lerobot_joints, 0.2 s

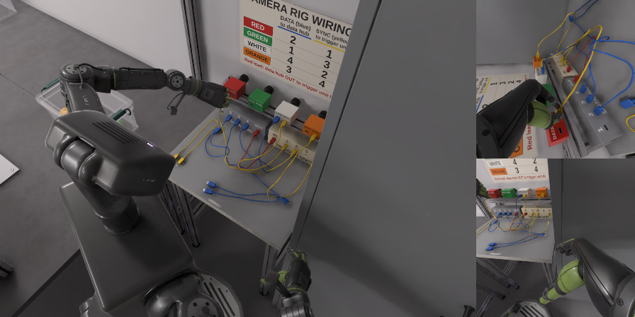R joints 56 81 -93 137 -144 20 -99, 312 -144 136, -14 61 -78, 98 22 0, 96, tips 15 -12 123, 21 106 124, 4 106 125, -13 107 122, -28 104 102. L joints 2 89 -20 102 115 -19 -94, 495 450 177, 66 28 -70, -39 92 0, 1, tips 11 -35 124, 16 -57 126, 6 -45 63, -10 -43 56, -22 -41 51. Torso joints 473. Base. Camera 61 -356 1085, 30 50 -81, 85 -53 -1
{"right_j1.pos": 56.1, "right_j2.pos": 81.1, "right_j3.pos": -93.4, "right_j4.pos": 137.2, "right_j5.pos": -144.4, "right_j6.pos": 20.3, "right_j7.pos": -99.5, "right_grip.pos": 100, "right_thumb_x.pos": 15.0, "right_thumb_y.pos": -12.0, "right_thumb_z.pos": 123.1, "right_index_x.pos": 21.1, "right_index_y.pos": 105.7, "right_index_z.pos": 124.2, "right_middle_x.pos": 4.0, "right_middle_y.pos": 106.2, "right_middle_z.pos": 125.3, "right_ring_x.pos": -12.5, "right_ring_y.pos": 106.7, "right_ring_z.pos": 121.6, "right_little_x.pos": -28.1, "right_little_y.pos": 104.4, "right_little_z.pos": 102.2, "left_j1.pos": 1.7, "left_j2.pos": 89.0, "left_j3.pos": -20.2, "left_j4.pos": 101.5, "left_j5.pos": 114.8, "left_j6.pos": -18.8, "left_j7.pos": -94.4, "left_grip.pos": 1, "left_thumb_x.pos": 11.1, "left_thumb_y.pos": -35.4, "left_thumb_z.pos": 124.3, "left_index_x.pos": 15.9, "left_index_y.pos": -56.5, "left_index_z.pos": 125.6, "left_middle_x.pos": 6.5, "left_middle_y.pos": -45.4, "left_middle_z.pos": 62.6, "left_ring_x.pos": -10.0, "left_ring_y.pos": -42.8, "left_ring_z.pos": 56.1, "left_little_x.pos": -21.6, "left_little_y.pos": -41.3, "left_little_z.pos": 51.1, "t1.pos": 473.2, "forward.pos": 0.0, "left.pos": 0.0, "turn_left.pos": 0.0}

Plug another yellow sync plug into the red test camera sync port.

{"right_j1.pos": 56.1, "right_j2.pos": 81.1, "right_j3.pos": -93.4, "right_j4.pos": 137.2, "right_j5.pos": -144.4, "right_j6.pos": 20.3, "right_j7.pos": -99.5, "right_grip.pos": 100, "right_thumb_x.pos": 14.9, "right_thumb_y.pos": -11.9, "right_thumb_z.pos": 123.1, "right_index_x.pos": 21.1, "right_index_y.pos": 105.6, "right_index_z.pos": 124.3, "right_middle_x.pos": 3.9, "right_middle_y.pos": 106.2, "right_middle_z.pos": 125.3, "right_ring_x.pos": -12.6, "right_ring_y.pos": 106.7, "right_ring_z.pos": 121.6, "right_little_x.pos": -28.2, "right_little_y.pos": 104.3, "right_little_z.pos": 102.2, "left_j1.pos": 3.4, "left_j2.pos": 88.0, "left_j3.pos": -20.8, "left_j4.pos": 102.3, "left_j5.pos": 104.9, "left_j6.pos": -19.4, "left_j7.pos": -83.4, "left_grip.pos": 0, "left_thumb_x.pos": 14.2, "left_thumb_y.pos": -48.3, "left_thumb_z.pos": 120.4, "left_index_x.pos": 17.6, "left_index_y.pos": -44.3, "left_index_z.pos": 121.6, "left_middle_x.pos": 6.4, "left_middle_y.pos": -45.4, "left_middle_z.pos": 62.5, "left_ring_x.pos": -10.1, "left_ring_y.pos": -43.1, "left_ring_z.pos": 55.9, "left_little_x.pos": -21.3, "left_little_y.pos": -41.3, "left_little_z.pos": 51.1, "t1.pos": 473.2, "forward.pos": 0.2, "left.pos": 0.2, "turn_left.pos": 0.0}
